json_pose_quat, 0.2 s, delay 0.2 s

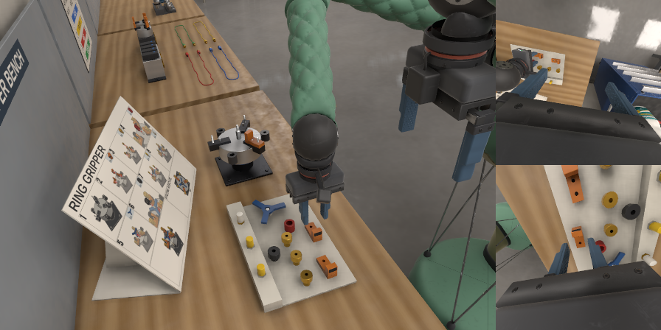R 737 94 72, 0 0 -100, 100 5 0, 36. L 655 302 376, 0 0 -100, 0 100 0, 110. Camera 964 657 686, -13 -78 -61, -97 24 -10
{"right": {"position": [0.737, 0.094, 0.072], "rotation": [0.002, -0.689, -0.724, 0.001], "gripper": 0.036}, "left": {"position": [0.655, 0.302, 0.376], "rotation": [0.001, 0.000, -1.000, 0.000], "gripper": 0.110}}

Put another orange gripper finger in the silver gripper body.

{"right": {"position": [0.737, 0.095, 0.068]}}
